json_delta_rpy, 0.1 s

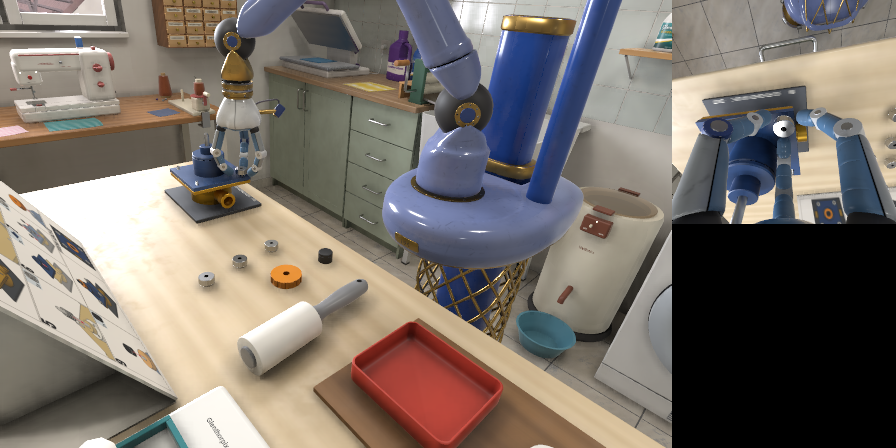R 399 -296 86, 0 0 -100, 63 78 0, 34, tips 0 -25 147, 22 12 146, -22 13 147. Base. Camera 801 448 410, -60 -64 -48, -75 65 6

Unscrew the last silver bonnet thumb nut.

{"arm": {"grip": 0.18, "thumb": {"thumb_x": 0.0, "thumb_y": 0.9, "thumb_z": 0.0}, "middle": {"middle_x": -0.3, "middle_y": -1.3, "middle_z": 0.0}}}
